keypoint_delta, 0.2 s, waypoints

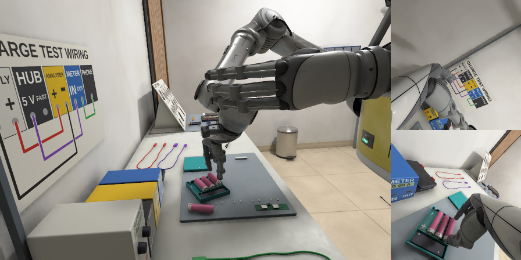R 37 308 608, -1 100 2, -38 -2 93, 26, tips 14 21 134, 16 79 135, 7 47 81, -11 43 72. L 72 18 366, -66 -2 75, 74 -16 65, 104, tips 9 10 133, 25 -112 135, 6 -113 135, -11 -113 131. Base. Camera 364, -2 28 96, 100 6 0

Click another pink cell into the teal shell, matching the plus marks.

R501505500496500509504500491t501508499i501490499m500500497r500500497 L500500500501500501501499501 B500500500
